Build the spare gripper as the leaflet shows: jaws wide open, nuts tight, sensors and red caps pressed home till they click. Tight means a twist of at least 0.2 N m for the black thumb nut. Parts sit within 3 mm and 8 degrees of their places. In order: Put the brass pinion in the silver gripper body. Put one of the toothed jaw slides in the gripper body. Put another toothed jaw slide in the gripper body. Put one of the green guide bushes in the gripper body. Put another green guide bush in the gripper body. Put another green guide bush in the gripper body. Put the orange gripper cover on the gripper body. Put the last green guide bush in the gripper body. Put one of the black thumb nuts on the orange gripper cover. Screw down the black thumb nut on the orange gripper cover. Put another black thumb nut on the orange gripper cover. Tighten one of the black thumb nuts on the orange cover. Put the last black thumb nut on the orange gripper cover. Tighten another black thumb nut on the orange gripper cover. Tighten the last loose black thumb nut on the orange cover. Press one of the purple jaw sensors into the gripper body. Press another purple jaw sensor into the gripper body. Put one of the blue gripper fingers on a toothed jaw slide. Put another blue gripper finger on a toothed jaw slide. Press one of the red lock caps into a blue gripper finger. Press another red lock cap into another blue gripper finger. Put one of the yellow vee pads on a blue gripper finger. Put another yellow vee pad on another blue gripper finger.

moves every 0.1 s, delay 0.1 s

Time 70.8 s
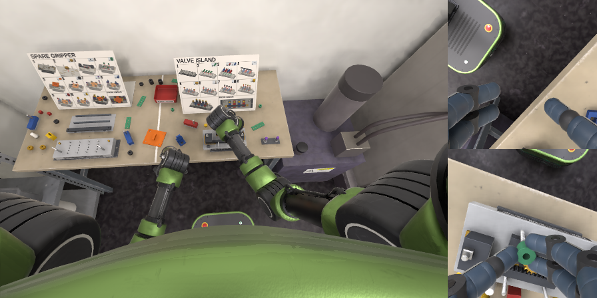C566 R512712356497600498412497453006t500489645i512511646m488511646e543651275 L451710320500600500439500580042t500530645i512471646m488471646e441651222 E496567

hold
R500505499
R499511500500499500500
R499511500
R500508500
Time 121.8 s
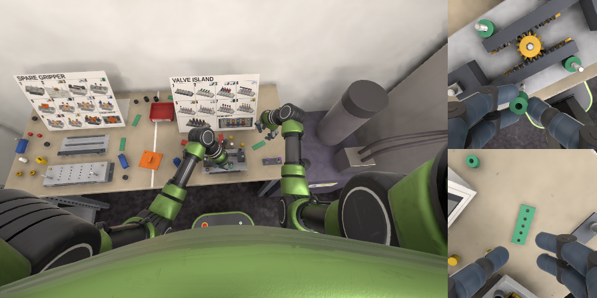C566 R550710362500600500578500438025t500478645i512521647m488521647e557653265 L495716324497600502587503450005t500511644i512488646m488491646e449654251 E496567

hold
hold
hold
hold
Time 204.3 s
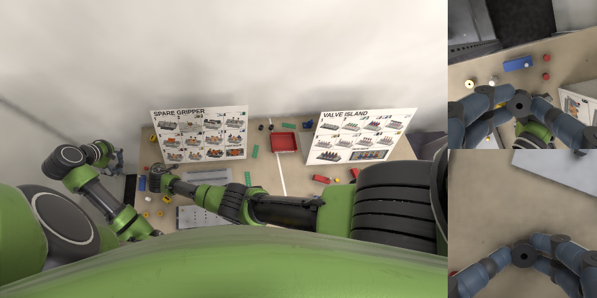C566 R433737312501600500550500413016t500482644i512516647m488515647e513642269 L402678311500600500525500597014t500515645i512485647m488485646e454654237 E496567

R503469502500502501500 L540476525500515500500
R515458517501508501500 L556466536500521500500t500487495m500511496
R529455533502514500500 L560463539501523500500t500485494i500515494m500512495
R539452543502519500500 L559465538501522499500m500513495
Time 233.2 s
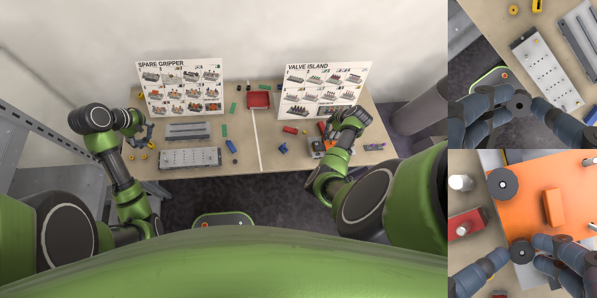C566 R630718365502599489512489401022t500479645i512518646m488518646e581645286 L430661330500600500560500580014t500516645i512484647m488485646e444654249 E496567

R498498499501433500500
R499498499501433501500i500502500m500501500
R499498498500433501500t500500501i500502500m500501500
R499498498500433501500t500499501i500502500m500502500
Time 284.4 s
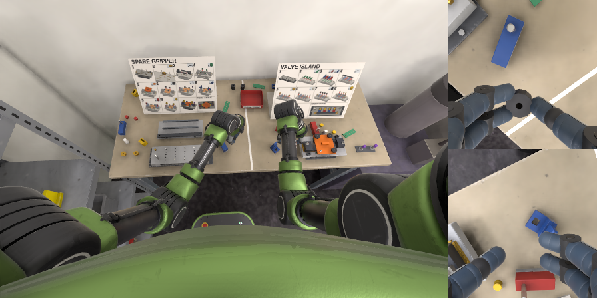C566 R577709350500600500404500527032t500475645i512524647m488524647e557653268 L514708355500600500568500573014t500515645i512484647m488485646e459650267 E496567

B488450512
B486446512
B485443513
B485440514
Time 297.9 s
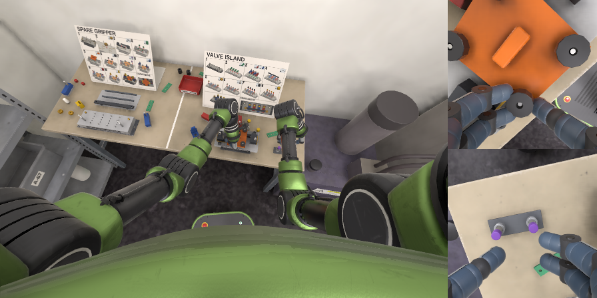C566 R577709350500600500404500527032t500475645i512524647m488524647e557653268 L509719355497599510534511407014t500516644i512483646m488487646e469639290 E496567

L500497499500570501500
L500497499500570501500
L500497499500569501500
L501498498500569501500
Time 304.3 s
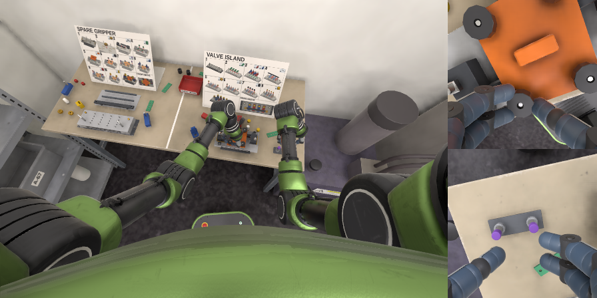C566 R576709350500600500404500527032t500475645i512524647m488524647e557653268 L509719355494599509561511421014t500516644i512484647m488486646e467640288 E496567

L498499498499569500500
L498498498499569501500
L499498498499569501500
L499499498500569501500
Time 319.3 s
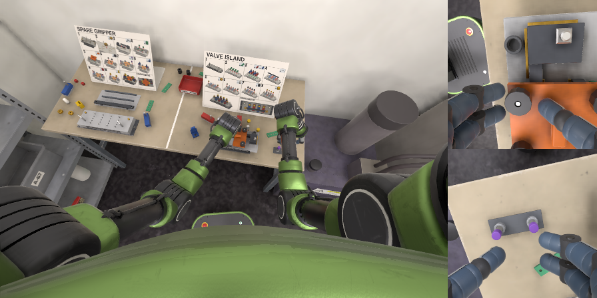C566 R576709350500600500404500527032t500475645i512524647m488524647e557653269 L510719357497599490530510595032t500524644i512475646m488475646e462649272 E496567

L508482497500484500500i500501500m500502500
L515489496500476500500
L522495495500466500500
L526499494500460500500m500501500
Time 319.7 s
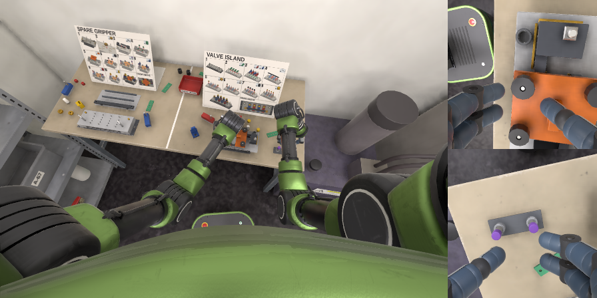C566 R576709350500600500404500527032t500475645i512524647m488524647e557653269 L512714356499599490514510598034t500526646i512475646m488475646e464648272 E496567

L527499495500460500500
L524501495500464500500
L517507496500473500500
L511513496500482500500
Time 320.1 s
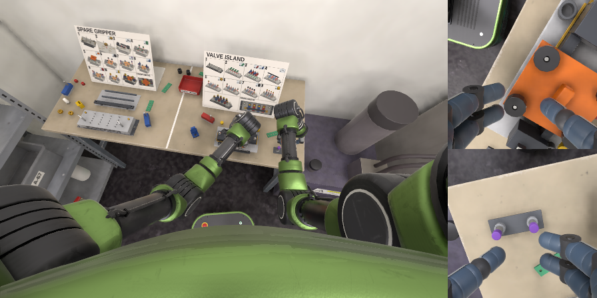C566 R576709350500600500404500527032t500475645i512524647m488524647e556653269 L521714354504599490469511594033t500526646i512475646m488476646e471645276 E496567

L505514497
L501511498t500496500i500504500m500504500
L500506499500499500500t500495500
L499503499500502500500t500495500i500505500m500504500
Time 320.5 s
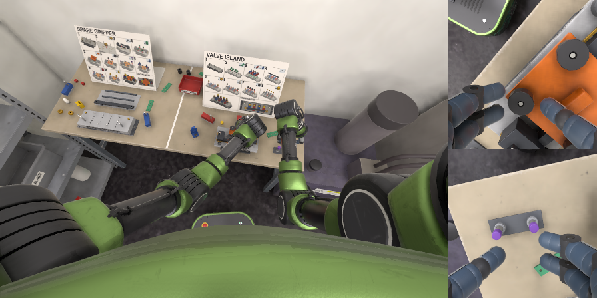C566 R576709350500600500404500527032t500475645i512524647m488524647e556653269 L524719354505599490454511588030t500524645i512477646m488477646e475643279 E496567

L500501499500513500500t500495500i500505500m500504500
L500500499500525500500t500495500i500504500m500504500
L500500499500533500500t500495500i500505500m500504500
L500500499501534500500t500501500i500505500m500504500
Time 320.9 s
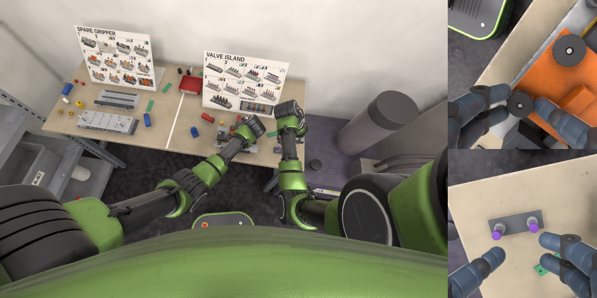C566 R576709350500600500404500527032t500475645i512524647m488524647e556653269 L525719354504599490466511593020t500519645i512481646m488481646e474643278 E496567

L499500499501525500500i500500499m500505500
L499500499t500494498i500505498m500503499
Lt500481493i500513495m500511496
Lt500472486i500521491m500518491
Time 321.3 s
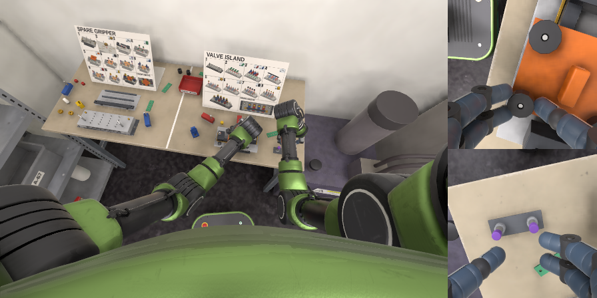C566 R576709350500600500404500527032t500475645i512524647m488524647e556653269 L525719354500599490497510599017t500518645i512482646m488484646e472645276 E496567

Lt500479490i500517494m500515494
Lt500479490i500518493m500516493
Lt500477489i500520492m500518492
L498499497t500475487i500523491m500521491
L498500497t500473485i500524489m500522489
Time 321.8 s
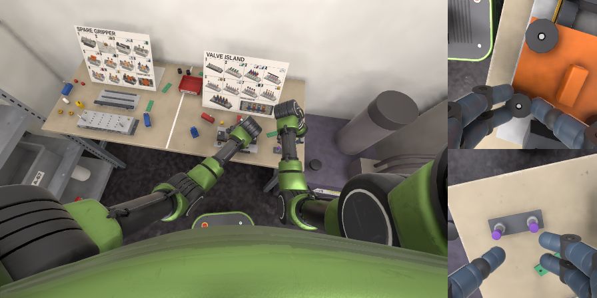C566 R576709350500600500404500527032t500475645i512524647m488524647e556653268 L525719354500599490497510599014t500515644i512484646m488485646e472645276 E496567

hold
Lm500522490
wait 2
L498499496499511500500
L499499496499522500500
L499499496499530500500
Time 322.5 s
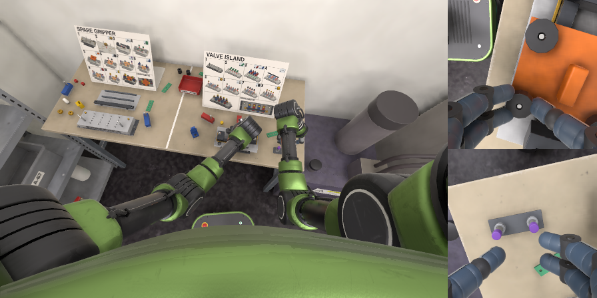C566 R576709350500600500404500527032t500475645i512524647m488524647e556653268 L525719354500599489504511599013t500515644i512485646m488486646e471645275 E496567

L499499496500530500500
L499499496500522499500
hold
hold
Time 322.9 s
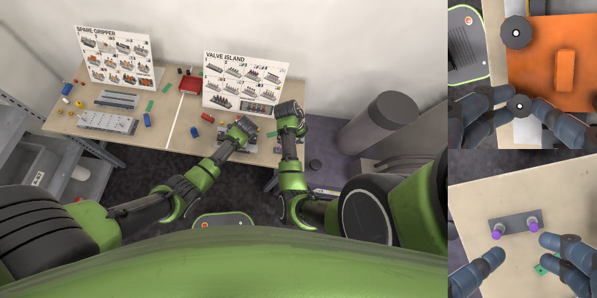C566 R576709350500600500404500527032t500475645i512524647m488524647e556653268 L525719353497599490532511594013t500516644i512485646m488486645e469646274 E496567

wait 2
Lt500478490i500517493m500515493
Lt500492497i500506498m500505498
Lt500501500i500499500m500499500
Lt500502500i500498500m500498500
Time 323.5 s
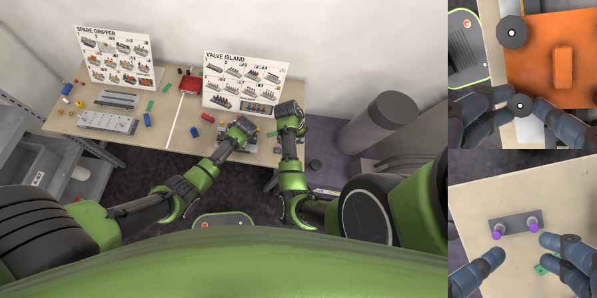C566 R576709350500600500404500527032t500475645i512524647m488524647e556653268 L525719353497599490535510593014t500517645i512484646m488486646e469646274 E496567

Lt500502500i500497500m500496500
Lt500503500i500496500m500496500
Lt500505500i500494500m500492500
Lt500506500m500493501
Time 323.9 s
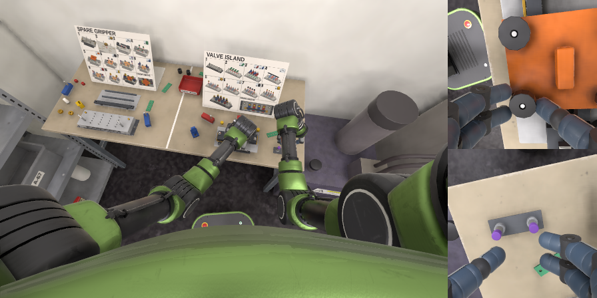C566 R576709350500600500404500527032t500475645i512524647m488524647e557653269 L525719353497599490535511593022t500521645i512481646m488482646e469646274 E496567

Lt500506501
L499500499t500506501
R498501500m500499500 L499498499t500505501
R492513502500499500500t500504499i500497499m500496499 L499489499t500505501
R487523504t500502500i500498500m500498500 L497477500500499500500
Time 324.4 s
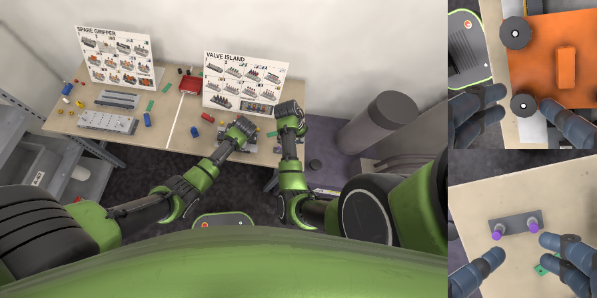C566 R576709351500600500404500527032t500475645i512524647m488524647e556653269 L525719353497599490535511593032t500526645i512477646m488476647e469646275 E496567

R488521503500499499500t500505499i500496499m500496499 L488470506503495500500t500499500i500499500
Rt500500501i500499500m500500501 L476471511506489499500t500497500
Rm500501500 L468483516508487498500t500496500
R498500499i500501501m500501500 L467496516507488498500
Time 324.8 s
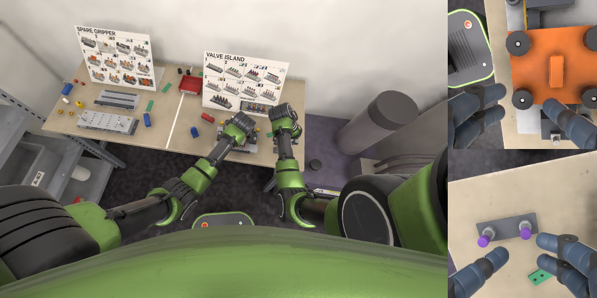C566 R573716352500600500404500526026t500478645i512521646m488521647e556653270 L520710356498600494528506596034t500527646i512476646m488476647e465648271 E496567

L476502511505492499500
L488502505
hold
R500499499
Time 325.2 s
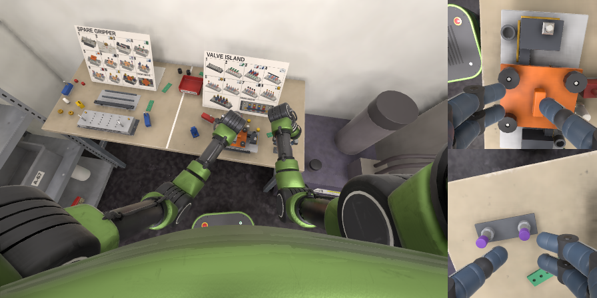C566 R573716352500600500404500526028t500477646i512522647m488521647e556653270 L513710360500600499519501598032t500525646i512476646m488476647e463649270 E496567

hold
hold
L499499499
hold
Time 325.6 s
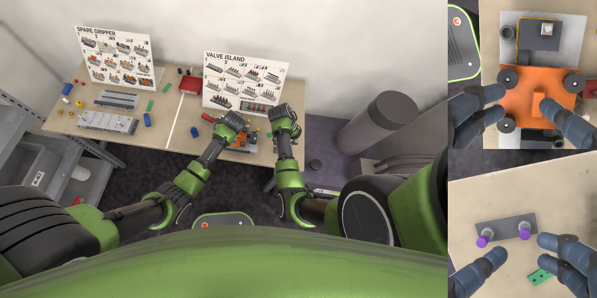C566 R573716352500600500404500526028t500477646i512522647m488521647e556653270 L513710360500600499519501598032t500525646i512476646m488476647e463649270 E496567

L499500500
hold
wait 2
R500509500500499500500
R500520501
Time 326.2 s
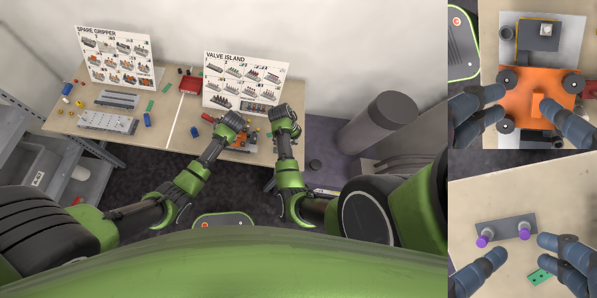C566 R573716352500600500404500526028t500477646i512522647m488521647e556653270 L513710360500600499519501598032t500525646i512476646m488476647e463649270 E496567

R500529501
R500532501
R499526499
R499517499
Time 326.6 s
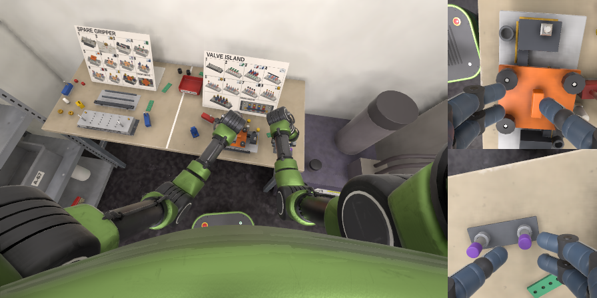C566 R573725352500600500403500525028t500477646i512522647m488521647e556652272 L513710360500600499519501598032t500525646i512476646m488476647e463649270 E496567

R499508499
R499503499
hold
hold
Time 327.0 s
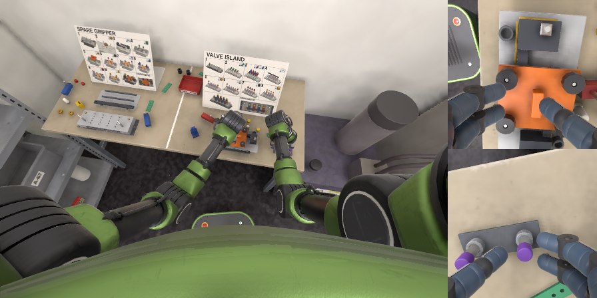C566 R573730353500600500403500525028t500477646i512522647m488521647e556652273 L513710360500600499519501598032t500525646i512476646m488476647e463649270 E496567

R500500499t500505500i500495500m500496500
Rt500506500m500495500
Rt500506500i500494500
Rt500506500i500494500m500495500
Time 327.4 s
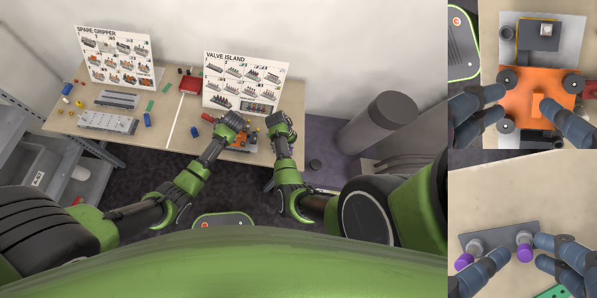C566 R573730353500600500403500525018t500482646i512518647m488518647e556652273 L513710360500600499519501598032t500525646i512476646m488476647e463649270 E496567

Rt500506500i500494500m500495500
Rt500506500i500494500m500495500
Rt500506500i500494500m500495500
Rt500506500i500494500m500495500
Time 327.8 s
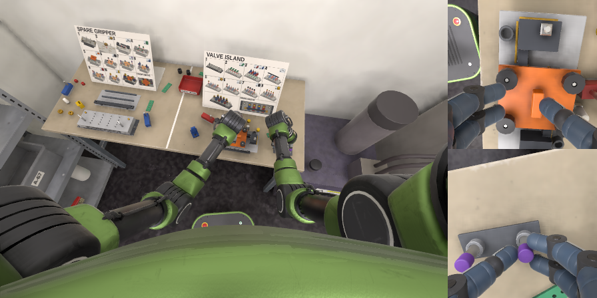C566 R573730353500600500403500525008t500488646i512513647m488513647e556652273 L513710360500600499519501598032t500525646i512476646m488476647e463649270 E496567

Rt500501499i500499499m500495500
Rt500505498i500496498m500498499
Rt500510495i500492496m500495497
Rt500514494i500489496m500493496
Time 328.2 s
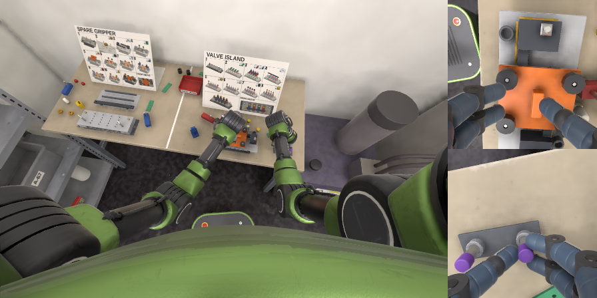C566 R573730353500600500403500525005t500489646i512512647m488511647e556652273 L513710360500600499519501598032t500525646i512476646m488476647e463649270 E496567

Rt500511495i500491496m500494497
Rt500509496
R499496499i500490496m500494498 L499495500500499500500
R499482499 L495477502500495500500
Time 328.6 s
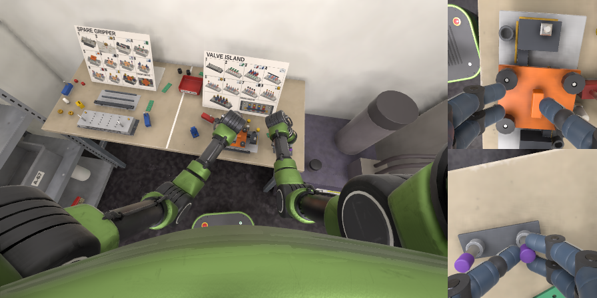C566 R573730353500600500403500525003t500491645i512511647m488511646e556652273 L513710360500600499519501598032t500525646i512476646m488476647e463649270 E496567

R499465499500500501500 L490457505500490500500
R498447500501498502500 L486441507500486500500
R494438502501496503500t500509496m500493497 L485434507500485500500
R482438509500494503500t500511495i500489496m500492497 L485431507500484500500
